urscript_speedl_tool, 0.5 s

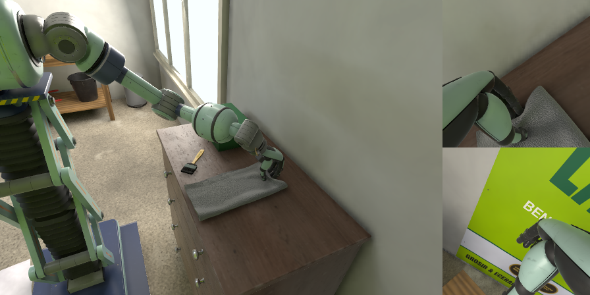R -378 103 292, 0 100 0, 39 0 -92, 96, tips 15 -12 123, 21 106 124, 4 106 125, -13 107 122. L 182 591 675, 0 100 1, -91 0 -42, 22, tips 14 -26 125, 21 -62 126, 4 -63 125, -12 -64 121. Camera 609, 1 57 82, 100 -2 0

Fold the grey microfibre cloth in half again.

speedl(in_tool([0.000, 0.000, 0.000, 0.00, 0.00, 0.00]), a=5) # right
rq_move(0) # right
set_thumb([0.000, 0.000, 0.000]) # right
set_index([0.000, 0.000, 0.000]) # right
set_middle([0.000, 0.000, 0.000]) # right
set_ring([0.000, 0.000, 0.000]) # right
speedl(in_tool([0.000, 0.000, 0.000, 0.00, 0.00, 0.00]), a=5) # left
rq_move(227) # left
set_thumb([0.000, 0.007, 0.000]) # left
set_index([0.000, 0.020, -0.001]) # left
set_middle([0.000, 0.015, 0.000]) # left
set_ring([0.000, 0.015, 0.000]) # left
